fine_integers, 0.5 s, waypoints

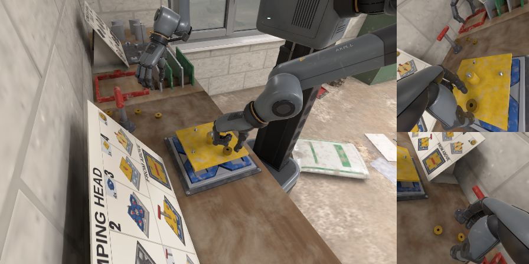R 528 -256 915, 0 0 -100, 96 26 0, 45, tips 17 16 124, 26 78 125, 6 78 125, -15 78 121. L 544 132 887, 0 1 -100, -43 90 1, 23, tips 17 -19 124, 26 -74 125, 6 -44 75, -13 -40 66. Camera 906 402 1324, -51 -55 -66, -75 66 2
52771,-25567,91460,-19047,-24951,35,4544,1703,1581,12371,2635,7771,12459,560,7781,12481,-1540,7832,12086,54408,13226,88744,6954,-30634,-105,2335,1653,-1894,12381,2596,-7371,12504,560,-4386,7473,-1313,-4047,6641

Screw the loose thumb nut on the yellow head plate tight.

52800,-25516,91492,-19051,-24955,36,4580,1715,1592,12372,2625,7766,12462,560,7798,12485,-1551,7849,12089,54015,13333,88760,14663,-27739,-127,2324,1683,-1843,12409,2622,-7364,12507,560,-4387,7484,-1336,-4082,6627
